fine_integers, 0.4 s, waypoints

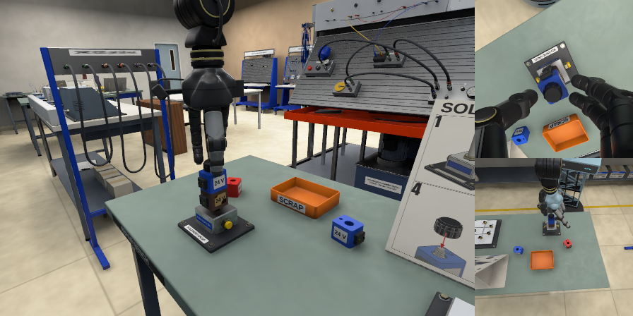R 707 0 963, 0 1 -100, 18 98 1, 49, tips 0 -38 175, 30 35 178, 0 35 178, -30 123 159. Camera 574 -483 1135, 34 88 -33, 93 -37 -4
70677,14,96350,-2883,-31239,-97,4894,0,-3761,17548,3034,3458,17760,0,3462,17793,-3034,12258,15895

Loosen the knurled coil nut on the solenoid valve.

70328,-689,96353,-14287,-27951,-2,4879,0,-3744,17541,3034,3439,17753,0,3514,17780,-3034,12571,15584
